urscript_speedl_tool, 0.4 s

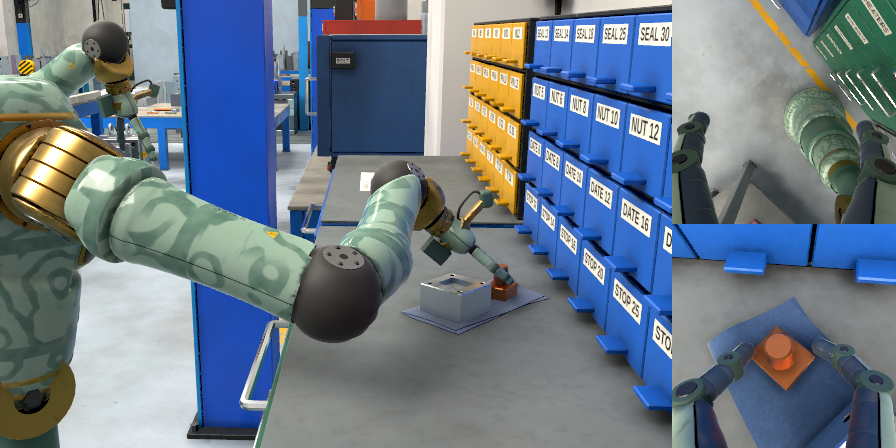R 205 290 873, 76 64 10, 13 0 -99, 34, tips 0 -23 96, 0 22 97. L -317 182 1164, 15 97 21, 68 5 -73, 83, tips 0 50 96, 0 -49 97. Camera 324, 0 25 97, 100 0 0

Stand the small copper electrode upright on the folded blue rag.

speedl(in_tool([0.068, 0.002, -0.107, 0.07, -0.04, -0.05]), a=5) # right
rq_move(151) # right
set_thumb([0.000, 0.000, 0.000]) # right
set_index([0.000, 0.000, 0.000]) # right
speedl(in_tool([0.000, 0.000, 0.000, 0.00, 0.00, 0.00]), a=5) # left
rq_move(0) # left
set_thumb([0.000, 0.000, 0.000]) # left
set_index([0.000, 0.000, 0.000]) # left
